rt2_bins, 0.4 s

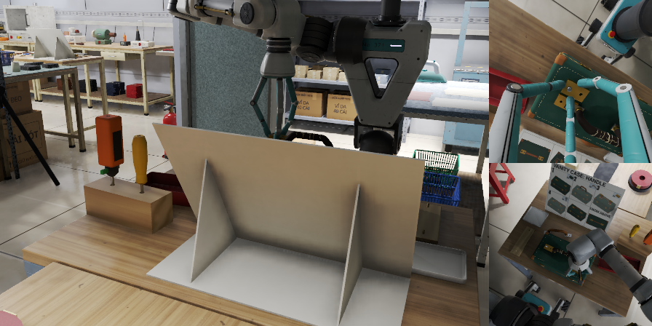R 355 -194 925, 0 0 -100, -5 100 0, 26, tips 0 -17 198, 18 11 199, -18 10 199. Camera 1371 243 1222, -84 -43 -32, -46 89 1

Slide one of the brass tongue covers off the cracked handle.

0 124 128 119 128 128 128 239 128 128 128 128 128 128 129 129 128
